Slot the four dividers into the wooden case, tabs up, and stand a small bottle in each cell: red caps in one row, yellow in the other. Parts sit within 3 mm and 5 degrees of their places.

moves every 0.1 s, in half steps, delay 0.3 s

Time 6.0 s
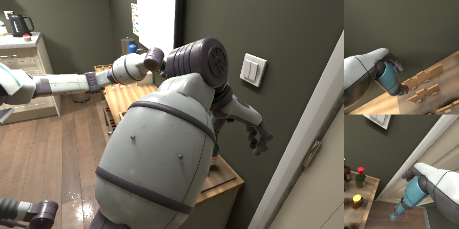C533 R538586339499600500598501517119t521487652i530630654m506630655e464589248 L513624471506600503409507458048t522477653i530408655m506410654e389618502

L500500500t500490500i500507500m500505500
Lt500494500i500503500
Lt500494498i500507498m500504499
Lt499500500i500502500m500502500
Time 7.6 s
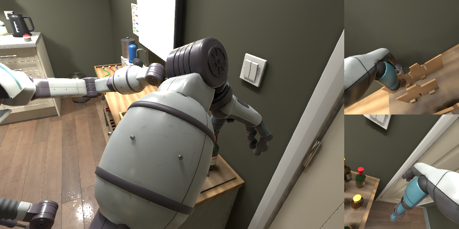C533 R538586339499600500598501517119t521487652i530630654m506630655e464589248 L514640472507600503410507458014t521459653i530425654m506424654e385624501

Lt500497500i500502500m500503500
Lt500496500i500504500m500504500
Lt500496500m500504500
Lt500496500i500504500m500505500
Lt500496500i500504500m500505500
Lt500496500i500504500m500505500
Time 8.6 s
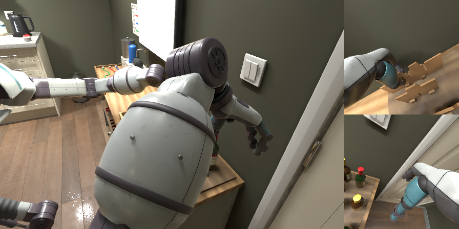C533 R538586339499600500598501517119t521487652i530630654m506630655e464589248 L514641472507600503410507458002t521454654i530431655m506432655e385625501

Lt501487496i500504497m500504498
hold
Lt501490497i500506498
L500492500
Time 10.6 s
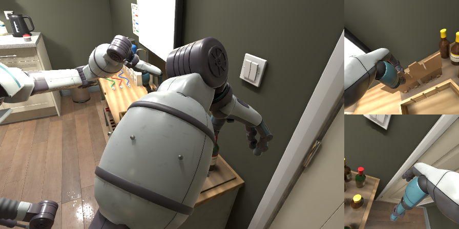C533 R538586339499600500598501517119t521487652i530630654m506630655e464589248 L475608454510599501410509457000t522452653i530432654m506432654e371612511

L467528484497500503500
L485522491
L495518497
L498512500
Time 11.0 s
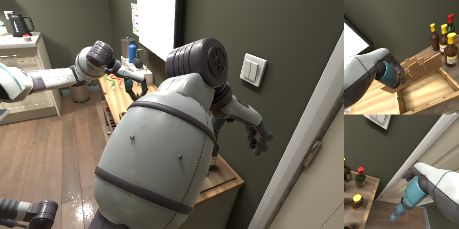C533 R538586339499600500598501517119t521487652i530630654m506630655e464589248 L462612447510600500410509456000t522452653i530432654m506432654e364611513

L500510500e489494507
L500508500e493494504
Le498500500
hold
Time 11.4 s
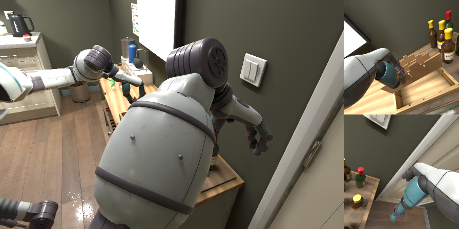C533 R539586339499600500598501517119t521487652i530630654m506630655e464589248 L460616446509600499410507456000t522452653i530432654m506432654e361612514

hold
hold
hold
hold
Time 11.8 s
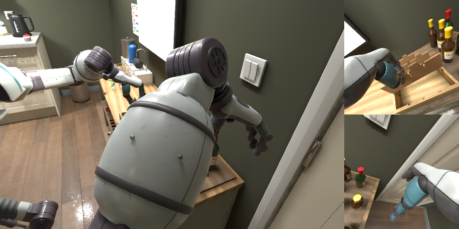C533 R539586339499600500598501517119t521487652i530630654m506630655e464589248 L460617446509600499410507456000t522452653i530432654m506432654e360611514

hold
L500502500500502498500
L498506499500504498500
L496506499
L498504499500504500500
hold
L500502500
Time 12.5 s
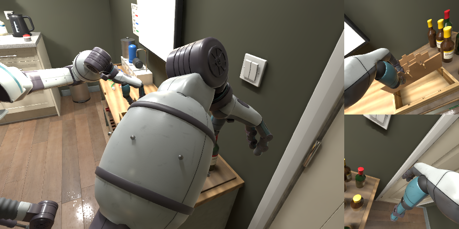C533 R538586339499600500598501517119t521487652i530630654m506630655e464589248 L459618446509600499410508458000t522452653i530432654m506432654e358611514

hold
hold
hold
hold
hold
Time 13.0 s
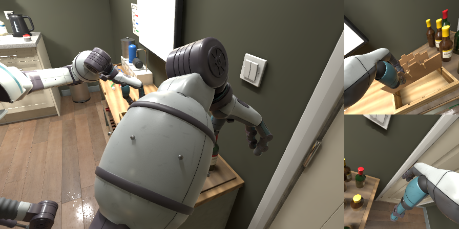C533 R539586339499600500598501517119t521487652i530630654m506630655e464589248 L459618446509600499409508459000t522452653i530432654m506432654e358611515

hold
L500502500
L500504500
L500508500
L498510500
L498510500
L499508502500498498500
L500508502
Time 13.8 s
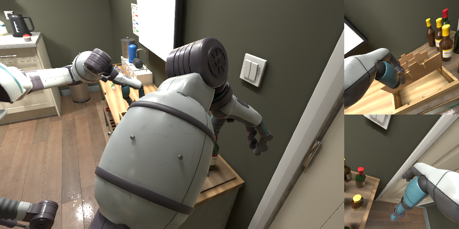C533 R539586339499600500598501517119t521487652i530630654m506630655e464589248 L459620446509600499409508459000t522452653i530432654m506432654e357611515

L500510502500500500500
L500512500
L500510498
L501508498502500501500
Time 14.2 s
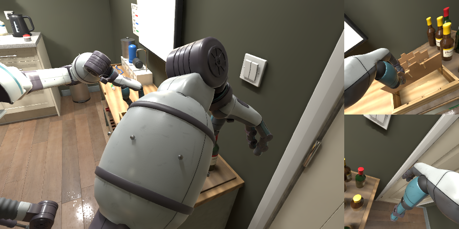C533 R538586339499600500598501517119t521487652i530630654m506630655e464589248 L459621446510599498409508458000t522452653i530432654m506432654e355611515

L501506498
L501502498
hold
hold
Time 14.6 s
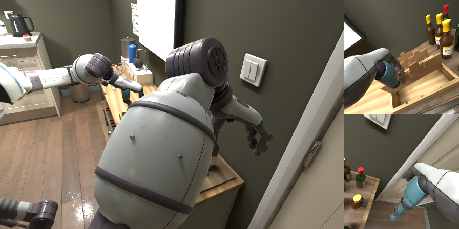C533 R538586339499600500598501517119t521487652i530630654m506630655e464589248 L459624446509600499409508459000t522452653i530432654m506432654e355612515

hold
L501510498504500501500
L503524497505500503500
L503540495505500503500
L501550498
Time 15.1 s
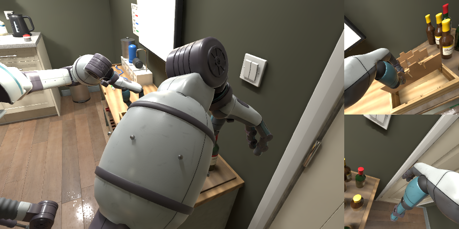C533 R538586339499600500598501517119t521487652i530630654m506630655e464589248 L459624446509600500409508459000t522452653i530432654m506432654e357613514

L500550500
L498544500
L498530500
L500520500t501493498i499505498
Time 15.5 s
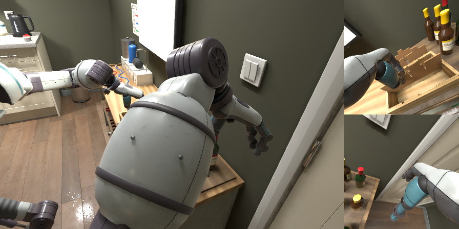C533 R539586339499600500598501517119t521487652i530630654m506630655e464589248 L459633445507600503409508459000t522452653i530432654m506432654e355616514

Lt500498499i500502499m500501499
L500504500t500501500i500499500m500499500
hold
Lt500501500i500499500m500499500
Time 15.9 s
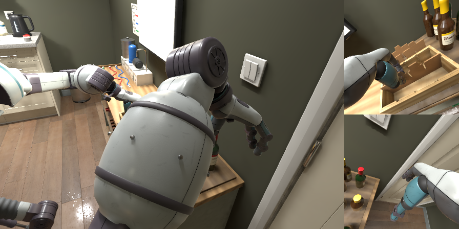C533 R538586339499600500598501517119t521487652i530630654m506630655e464589248 L459638446507600503409508459000t522452653i530432654m506432654e353617514

Li500499500m500499500
Lt500503500i500497500m500497500
Lt500506500i500494500m500494500
Lt500505500
hold
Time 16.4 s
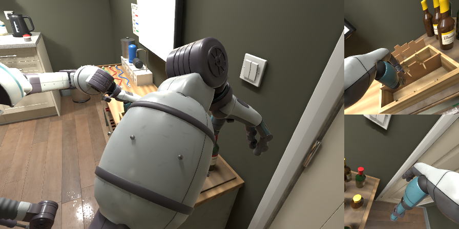C533 R539586339499600500598501517119t521487652i530630654m506630655e464589248 L459639446507600503409508459004t521455653i530430654m506431654e353617514

hold
Lm500499500
hold
hold
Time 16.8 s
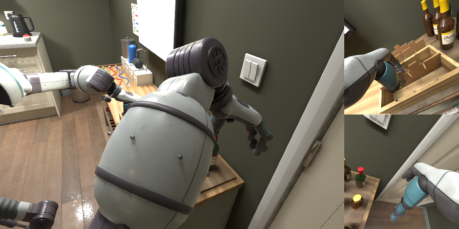C533 R539586339499600500598501517119t521487652i530630654m506630655e464589248 L459639446507600503409508459015t521460653i530425654m506425654e353617514

L500490500
L500476500
L500460500e516488500
L500450500e521484501
L505452503e521486501
L511462512
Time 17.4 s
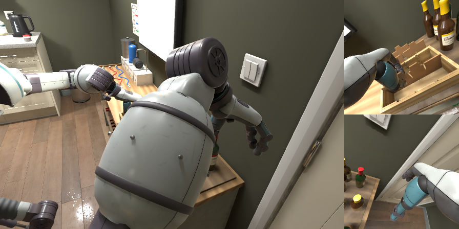C533 R538586339499600500598501517119t521487652i530630654m506630655e464589248 L459637446507600503409508459015t521460653i530425654m506424654e354617514

L529472532500500502500
L546478550
L558486566
L560494576500498500500
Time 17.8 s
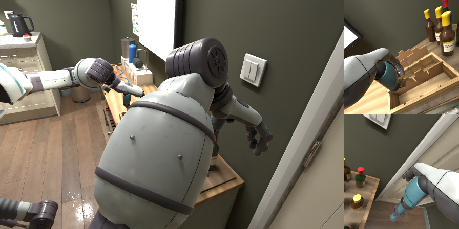C533 R538586339499600500598501517119t521487652i530630654m506630655e464589248 L460627447508600503409508459015t521460653i530425654m506424654e358614514

L556502577
L550508570
L539508556
L529508542
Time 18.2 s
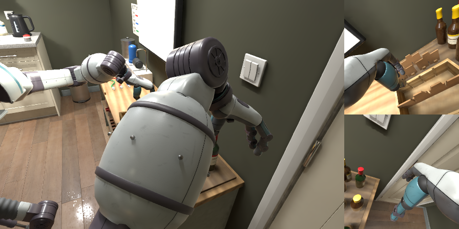C533 R539586339499600500598501517119t521487652i530630654m506630655e464589248 L471624460506600503409507459015t521460653i530425654m506424654e359613514

L519506528
L513504517500498500500
L506502509
hold
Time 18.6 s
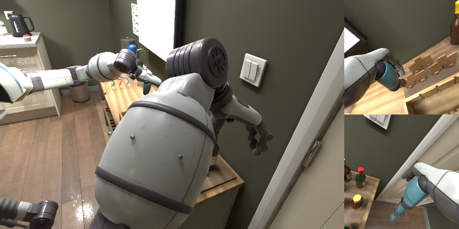C533 R539586339499600500598501517119t521487652i530630654m506630655e464589248 L481626473506600503409507458015t521460653i530425654m506424654e359613514

L500500500
hold
hold
hold
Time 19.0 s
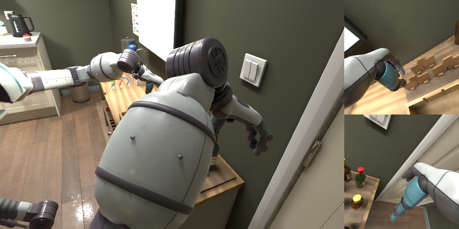C533 R539586339499600500598501517119t521487652i530630654m506630655e464589248 L482626474506600503410506457015t521460653i530425654m506424654e360613514

L498512500501500498500
L498524500e484496504
L498540500
L500548500
L500552498
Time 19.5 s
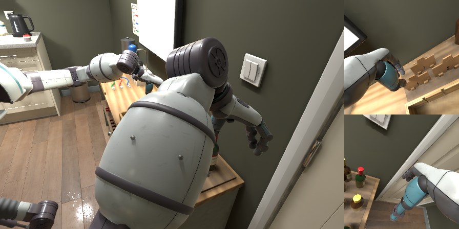C533 R539586339499600500598501517119t521487652i530630654m506630655e464589248 L482628474507600503410507457015t521460653i530425654m506424654e358613514

L500544500
L500530500
L500518500
hold
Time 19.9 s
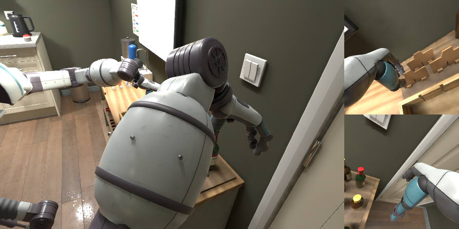C533 R539586339499600500598501517119t521487652i530630654m506630655e464589248 L482637474507600503410508457015t521460653i530425654m506424654e356615514

hold
hold
Lt500497500i500502500m500503500
Lt500496500i500504500m500504500
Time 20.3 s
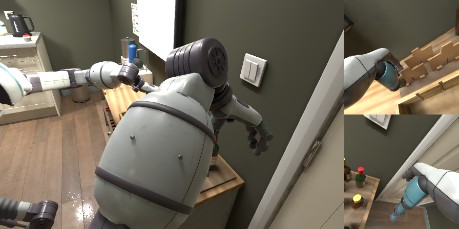C533 R539586339499600500598501517119t521487652i530630654m506630655e464589248 L482641474507600503410508457015t521460653i530425654m506424654e354616514

Lt500496500m500504500
Lt500496500i500504500m500504500
Lt500496500i500504500m500504500
Lt500496500i500504500m500504500
Lt500496500i500504500m500505500
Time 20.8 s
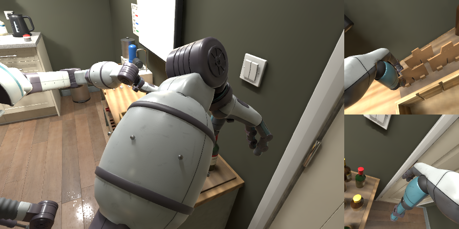C533 R538586339499600500598501517119t521487652i530630654m506630655e464589248 L482641474507600503410508457006t521455653i530429654m506429654e354616514

Lt500499500i499500500m501500500
Lt500496498i500502499m500500499
Lt501491497i500504498m500501498
Lt501490496i500506497m500503498
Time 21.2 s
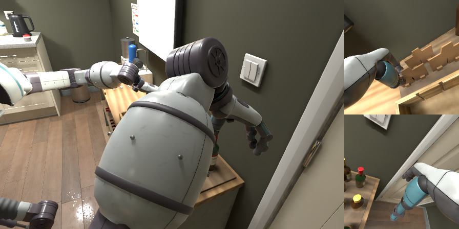C533 R538586339499600500598501517119t521487652i530630654m506630655e464589248 L482640474507600503410508457002t521454654i530431655m506431655e354616514

hold
Lt501491497
Lm500503499
Li500506499
hold
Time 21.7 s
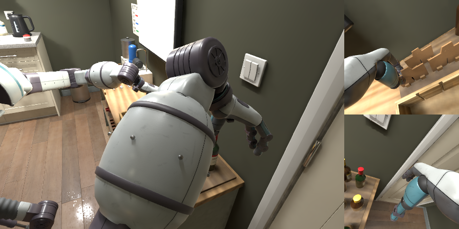C533 R538586339499600500598501517119t521487652i530630654m506630655e464589248 L482641474507600503410508457000t522452652i530432654m506431654e354616514

hold
L500488500
L500474500
L500452500500502500500
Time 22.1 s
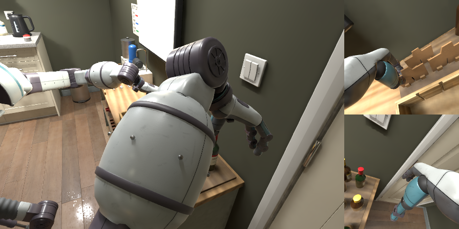C533 R539586339499600500598501517119t521487652i530630654m506630655e464589248 L482641474507600503410508457000t522452653i530432654m506431654e354616514

L498438499500506500500
L495434495502516500500
L492440492502526500500
L492448492502532500500e483466513
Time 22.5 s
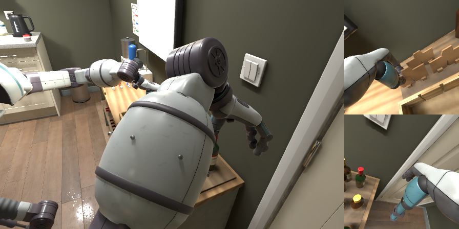C533 R539586339499600500598501517119t521487652i530630654m506630655e464589248 L482635474507600503410508458000t522452653i530432655m506432654e356615514

L490456492500534500500
L490462492500536498500
L489470490500538498500
L489472490500538500500
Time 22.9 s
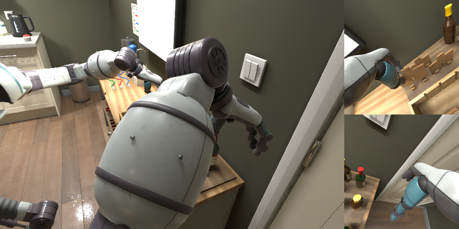C533 R539586339499600500598501517119t521487652i530630654m506630655e464589248 L480623473508600504404509474000t522452653i530432655m506432654e355609516

L487474491500538500500
L487474489502538500500
L484478487502538500500
L482478486500538500500
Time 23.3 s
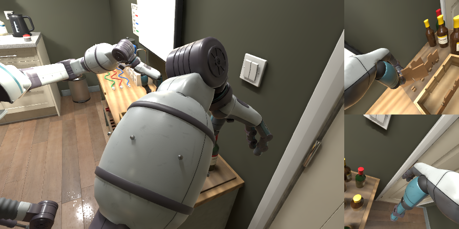C533 R538586339499600500598501517119t521487652i530630654m506630655e464589248 L478614471510600502401509504000t522452653i530432655m506432654e350604518

L482480486500538500500
L480484484500538500500
L480486484500536500500
L477488483500536500500
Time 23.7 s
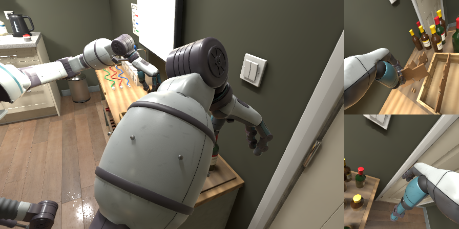C533 R538586339499600500598501517119t521487652i530630654m506630655e464589248 L474609468511599501406510531000t522452653i530432655m506432654e349602518

L477490481500538500500
L477494481502538500500
L479498483502538500500
L479504483502538501500e512508497
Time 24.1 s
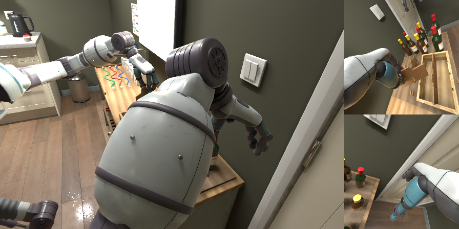C533 R538586339499600500598501517119t521487652i530630654m506630655e464589248 L470606464512599499418510556000t522452653i530432655m506432654e349602518

L479508481500536502500
L479514481500534502500
L481518482500532502500
L484522487502528501500
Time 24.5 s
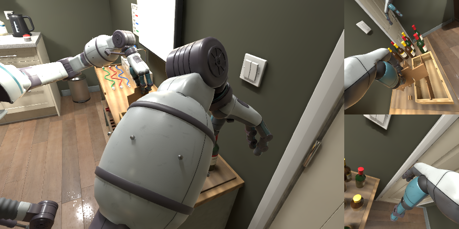C533 R538586339499600500598501517119t521487652i530630654m506630655e464589248 L466606460513599498434510574000t522452653i530432655m506432654e350603518

L489524490502522501500
L494530493500512500500
L497534497498506500500
L498530499
